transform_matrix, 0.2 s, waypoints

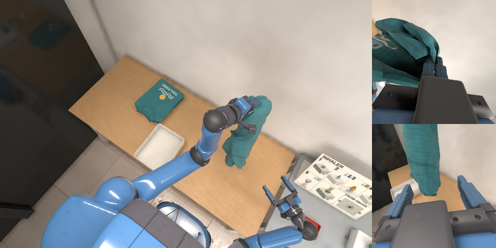R 530 -268 1333, 49 86 -15, 87 -50 1, 94. L 639 -8 1668, 86 -34 -38, 36 -13 92, 7. Base. Camera 149 -31 2388, 34 24 -91, 57 -82 0
right matrix: 0.068 0.867 0.493 0.530 0.129 -0.498 0.858 -0.268 0.989 0.006 -0.146 1.333; gripper: 0.094
left matrix: 0.368 0.363 0.856 0.639 0.930 -0.130 -0.345 -0.008 -0.014 0.923 -0.385 1.668; gripper: 0.007
base: 0.000 0.000 0.000

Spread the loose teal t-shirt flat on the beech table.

right matrix: 0.068 0.831 0.552 0.530 0.107 -0.556 0.824 -0.244 0.992 0.003 -0.127 1.310
left matrix: 0.343 0.429 0.835 0.651 0.939 -0.140 -0.313 -0.002 -0.017 0.892 -0.452 1.642; gripper: 0.006
